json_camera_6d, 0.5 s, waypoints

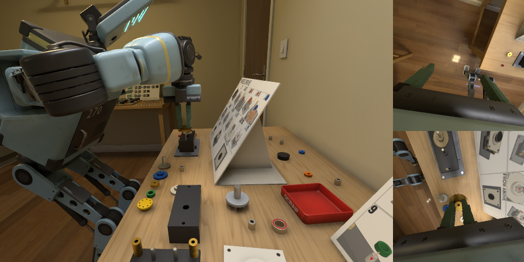R -38 -23 590, 4 95 31, 100 -3 -6, 16. L -61 -294 1087, 5 95 30, -5 31 -95, 110. Base. Camera 297, -5 -95 -30
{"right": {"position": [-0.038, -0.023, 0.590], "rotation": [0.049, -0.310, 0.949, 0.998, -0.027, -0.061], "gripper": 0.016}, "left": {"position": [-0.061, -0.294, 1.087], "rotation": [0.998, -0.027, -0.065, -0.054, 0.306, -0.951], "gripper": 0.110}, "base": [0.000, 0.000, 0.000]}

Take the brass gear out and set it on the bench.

{"right": {"position": [-0.030, 0.044, 0.526], "rotation": [0.050, -0.307, 0.950, 0.998, -0.027, -0.062], "gripper": 0.011}, "left": {"position": [-0.061, -0.294, 1.087], "rotation": [0.998, -0.027, -0.065, -0.053, 0.306, -0.951], "gripper": 0.110}, "base": [0.000, 0.000, -0.001]}
